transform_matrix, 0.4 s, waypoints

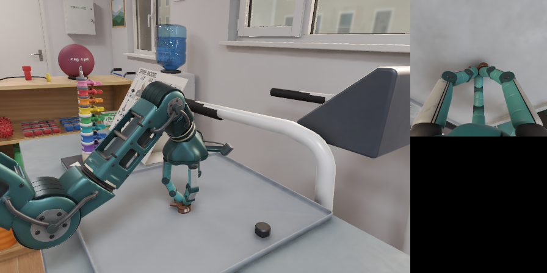R 573 53 896, 1 -1 -100, -92 -38 0, 4, tips 0 -11 153, 9 5 152, -9 5 153. Base. Camera 272 -439 1231, 55 77 -31, 82 -57 4
matrix: 0.383 -0.924 0.006 0.573 -0.924 -0.383 -0.006 0.053 0.008 -0.003 -1.000 0.896; gripper: 0.004; thumb: 0.000 -0.011 0.153; index: 0.009 0.005 0.152; middle: -0.009 0.005 0.153
base: 0.000 0.000 0.000

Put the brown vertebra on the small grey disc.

matrix: 0.427 -0.904 0.002 0.549 -0.904 -0.427 -0.005 0.073 0.006 0.001 -1.000 0.893; gripper: 0.005; index: 0.011 0.006 0.153; middle: -0.009 0.006 0.153
base: 0.000 0.000 0.001
